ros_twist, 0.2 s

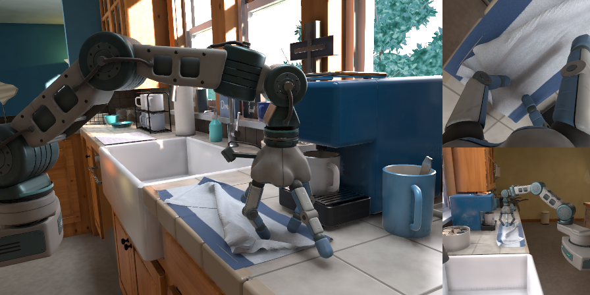R 535 -406 18, 0 7 -100, 100 0 0, 40, tips 0 -29 157, 124 0 138, 0 30 157, -124 0 138. Camera 174 -940 285, 42 89 -17, 90 -43 -5

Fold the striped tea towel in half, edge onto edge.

twist: {linear: {x: 0.003, y: -0.029, z: 0.000}, angular: {x: 0.00, y: 0.00, z: 0.00}}
gripper: {position: 0.044}
thumb: {thumb_x: 0.000, thumb_y: -0.005, thumb_z: 0.001}
index: {index_x: 0.000, index_y: 0.000, index_z: 0.000}
middle: {middle_x: 0.000, middle_y: 0.000, middle_z: 0.000}
ring: {ring_x: 0.000, ring_y: 0.000, ring_z: 0.000}
